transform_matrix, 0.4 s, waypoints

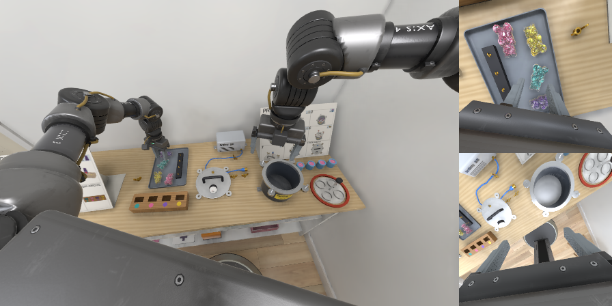R 456 -34 1134, 0 0 -100, 0 -100 0, 110. L 533 502 853, -17 1 -99, 12 99 -1, 45. Base. Camera 125 19 1498, 62 16 -77, 25 -97 0
right matrix: 1.000 0.000 0.000 0.456 0.000 -1.000 0.000 -0.034 0.000 0.000 -1.000 1.134; gripper: 0.110
left matrix: -0.979 0.122 -0.165 0.533 0.121 0.993 0.015 0.502 0.166 -0.006 -0.986 0.853; gripper: 0.045
base: 0.000 0.000 0.000

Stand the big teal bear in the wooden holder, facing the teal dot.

right matrix: 1.000 0.000 0.002 0.456 0.000 -1.000 0.000 -0.034 0.002 0.000 -1.000 1.134
left matrix: -0.968 0.182 -0.174 0.534 0.179 0.983 0.031 0.503 0.177 -0.001 -0.984 0.848
